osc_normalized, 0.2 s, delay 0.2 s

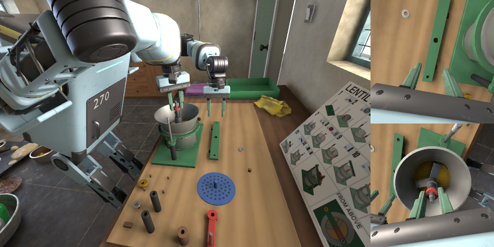R 384 3 991, 0 0 -100, -86 -51 0, 27. L 532 109 903, 0 -26 -97, -100 0 -1, 48. Base. Camera 555 -554 1265, -21 83 -52, 98 20 -9

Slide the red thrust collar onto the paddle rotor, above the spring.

[0.001, 0.001, -0.006, 0.000, 0.000, 0.000, 0.30, 0.000, 0.000, 0.000, 0.000, 0.000, 0.000, 0.13, 0.000, 0.000, 0.000]
